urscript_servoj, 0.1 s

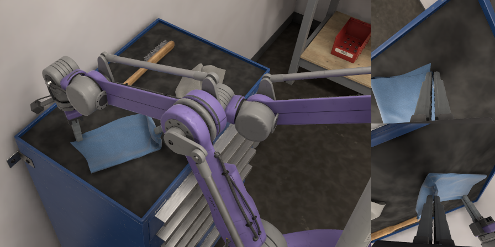R joints -53 16 117 -2 48 32, 372 324 1029, 38 52 -77, -43 83 35, 2. L joints 41 30 108 3 87 -115, 430 550 977, 0 0 -100, 96 28 0, 4. Torso joints 332. Camera -391 416 1974, 63 -13 -77, -18 -98 2
servoj([-0.9177, 0.2787, 2.0486, -0.0367, 0.8372, 0.5516]) # right
rq_move(248) # right
servoj([0.7085, 0.5308, 1.8897, 0.0473, 1.5211, -1.9992]) # left
rq_move(243) # left
set_torso([0.332])

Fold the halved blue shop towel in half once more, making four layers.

servoj([-0.9173, 0.2787, 2.0489, -0.0353, 0.8368, 0.5506]) # right
rq_move(255) # right
servoj([0.7095, 0.5248, 1.8936, 0.0474, 1.5211, -2.0002]) # left
rq_move(255) # left
